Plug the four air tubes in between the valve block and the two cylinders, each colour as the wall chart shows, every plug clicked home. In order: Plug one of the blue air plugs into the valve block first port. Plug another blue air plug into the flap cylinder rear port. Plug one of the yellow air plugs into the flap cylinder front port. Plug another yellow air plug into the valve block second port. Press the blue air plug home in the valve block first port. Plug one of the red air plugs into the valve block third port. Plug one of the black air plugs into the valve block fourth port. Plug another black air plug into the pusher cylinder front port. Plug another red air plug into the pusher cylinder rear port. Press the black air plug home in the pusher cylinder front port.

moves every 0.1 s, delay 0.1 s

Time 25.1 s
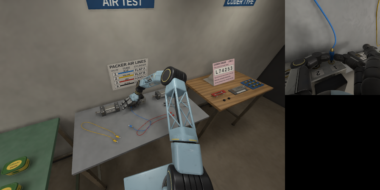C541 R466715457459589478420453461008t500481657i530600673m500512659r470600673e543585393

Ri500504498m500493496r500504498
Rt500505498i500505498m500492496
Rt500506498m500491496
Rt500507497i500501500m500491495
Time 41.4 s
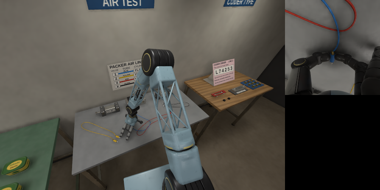C541 R471725402489599502456497410010t500482658i530623659m500515660r470623659e514551371

Ri500492506r500492506
Ri500492506r500492506
Ri500492506r500492505
Rm500496498
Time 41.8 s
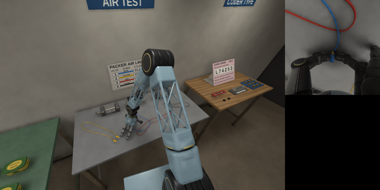C541 R471725402489599502456497410009t500483658i530616664m500515660r470612667e514551371

Ri500494504r500496502
R501498500
R501496501
R501493500i500494504r500499501
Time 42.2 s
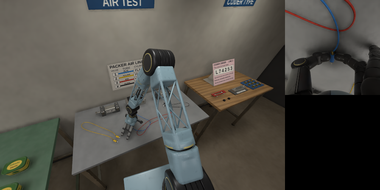C541 R471725402489599502456497410009t500483658i530614666m500515660r470606670e515550371

R500492500
R500491500i500496502
R500491500
R500492500
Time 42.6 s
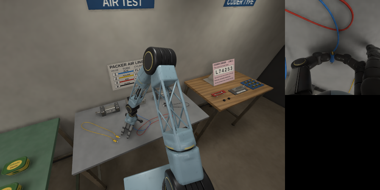C541 R471722402489599502456497410009t500483658i530607670m500515660r470606671e516548369

R500493500
R500495500
R500497500
hold
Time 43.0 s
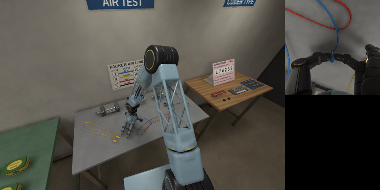C541 R471719402489599503456497410009t500483658i530606670m500515660r470606671e517546367

hold
R497498502498503501500
R494496506496506503500t500504498m500493496
R491494511495509506500t500507497i500498501m500488494r500498501
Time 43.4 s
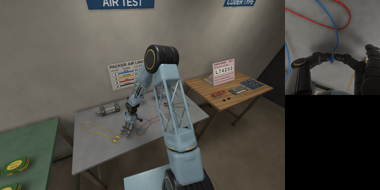C541 R471718402489599502455496411009t500483658i530606670m500515660r470606671e518546368

R487492514493512507500t500508496i500494503m500487493r500495503
R484492517492513508500i500493504r500494503
R483493518492513509500t500508496i500493504r500494503
R483495519492513509500i500495503r500495502e526519515
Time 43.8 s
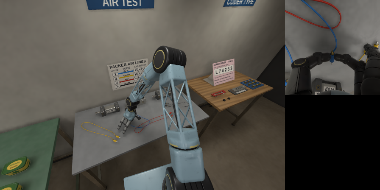C541 R465715408480598495442484420007t500483658i530601673m500514659r470602673e529550373

R482496520492513509500i500496502r500495502
R480498522492513509500
R481499523492513508500
R480501523493511507500
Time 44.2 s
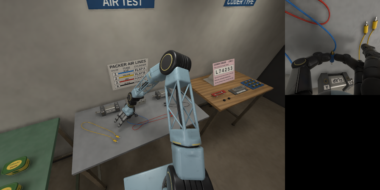C541 R457713416467594489431468436007t500484658i530596676m500514659r470596676e538558379

R478502524494510507500
R476503527495510507500
R477503529495510507500
R479503526495509506500
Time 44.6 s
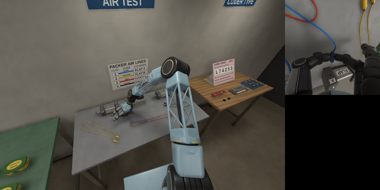C541 R447713427456589486425455451007t500484658i530596676m500514659r470595676e541569386

R482503522496508505500
R486503517497506504500
R489502512498504503500
R494501506
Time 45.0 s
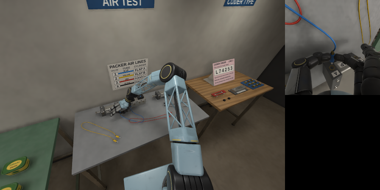C541 R439715437448584486424447463007t500484658i530596676m500514659r470595676e540579391

R498500502501501501500
hold
hold
hold
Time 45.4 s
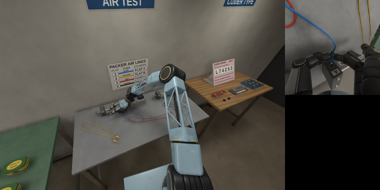C541 R438715438447584487424446465007t500484658i530596676m500514659r470595676e540581391

hold
hold
R499500501
R498500502499501500500
R497500503
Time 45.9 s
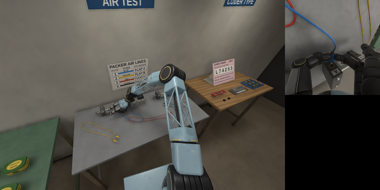C541 R437715439447584487424446465007t500484658i530596676m500514659r470595676e540581391

R497499503
R498499503
R499499504
R499500504
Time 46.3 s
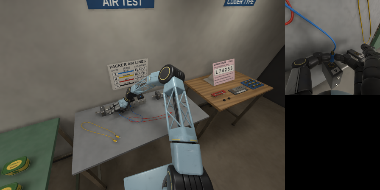C541 R436715440447583486423445466007t500484658i530596676m500514659r470595676e539581392

R498500503
R498500503
R499499503500501499500
R499499503
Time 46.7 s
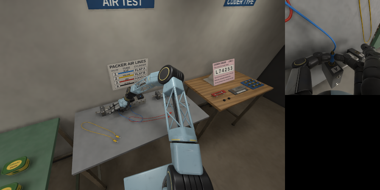C541 R436715441447584486423446466007t500484658i530596676m500514659r470595676e539582392

R498499503500500500500
R499500504
R499500504
R499499503
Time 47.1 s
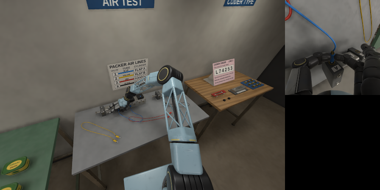C541 R435715442447584486423446466007t500484658i530596676m500514659r470595676e537583392

hold
hold
Rt500509495m500485492
Rt500513492m500479488r500501500
R499500503t500514492m500479487r500500501
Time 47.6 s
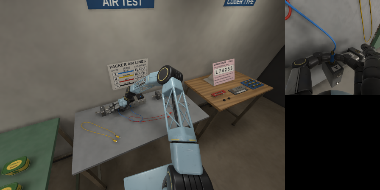C541 R435715443447584486423446466007t500484658i530596676m500514659r470595676e537583392

R499500504t500515491m500478486
R499500504i500499500r500499500
R499499503
R499499503
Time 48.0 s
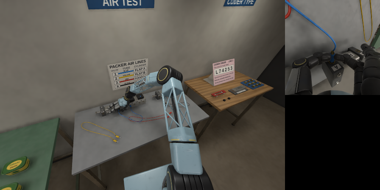C541 R435715443447584486423446466006t500484658i530595676m500513660r470595676e537583392

R499499504
hold
hold
R499499504
R498499505
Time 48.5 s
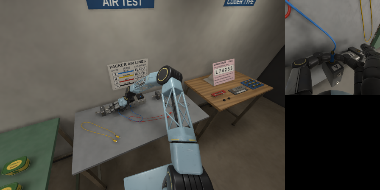C541 R435715444447584486423446466006t500484658i530594676m500513660r470595676e537583393

Re495499500
R498499506
R498498506
R498498506
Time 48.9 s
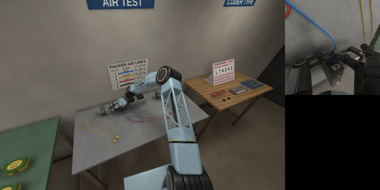C540 R434715444447584486423446466006t500484658i530594676m500513660r470595676e536584393

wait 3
R498498506
R498498507
hold
R498499507
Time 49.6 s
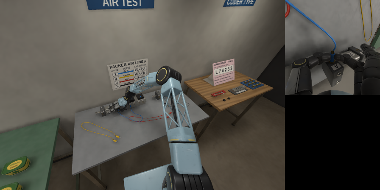C540 R434715444447584486423446466006t500484658i530594676m500513660r470595676e536584393

hold
hold
hold
R499498503
R500498502
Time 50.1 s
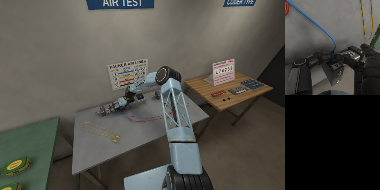C541 R434715445447584486423446466006t500484658i530594676m500513660r470595676e535584393

hold
R500498501
R501498500
R501498499
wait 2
Rt500508496m500488494
R501499500t500500499m500499500
Rt500499500m500501500
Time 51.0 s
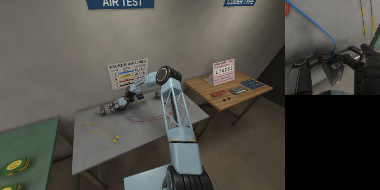C541 R434715445447584486423446466007t500484659i530594676m500513660r470595676e536584392

hold
R500500500t500499500m500501499
Rt500498500m500501500
Rt500494500i500502499m500505500r500502499
Rt500492500i500514493m500507500r500514492
Rt500495500i500520489r500520489
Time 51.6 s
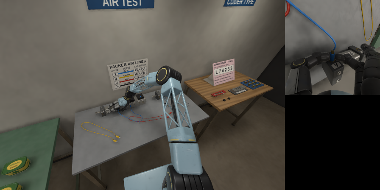C541 R434715445447584487423446466015t500479658i530596675m500517660r470596675e536583392

R504496498i500516490r500518489
R509491496i500515490r500513491
R511482490499504499500i500511491r500510492
R509475483498509498500i500508494r500508494
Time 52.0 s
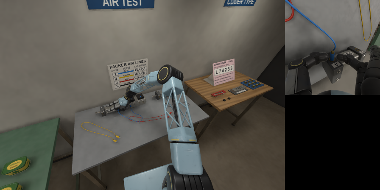C541 R437712444447584487423446467023t500476658i530619662m500522660r470618662e537582392

R506473477498513497500i500504497r500505496
R504475474497515496500i500503497
R503483474496517496500i500503497
R501493476496518496500r500502498
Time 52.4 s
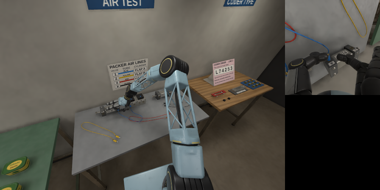C541 R439702434449586494416449485023t500475658i530623658m500522660r470623659e538565384

R501499477496518496500
R500500478496517496500
R501499479496517495500
R500499479496518495500
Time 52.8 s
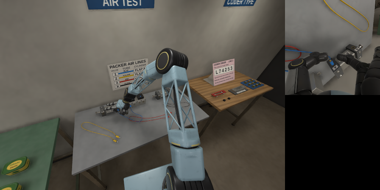C541 R440701425453588502412453512023t500476658i530625657m500522660r470623659e532553376

R498499480496518495500
R498500480497518495500
R498500481497518495500
R498500480496518495500
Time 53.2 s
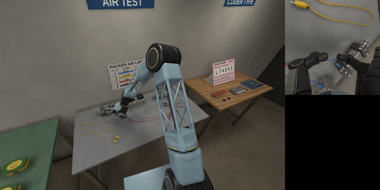C541 R440701416461591509416460538023t500476658i530625657m500522660r470623659e519545367

R498499480496518495500
R498500481497518495500
R499500481497517495500
R499500481496517495500
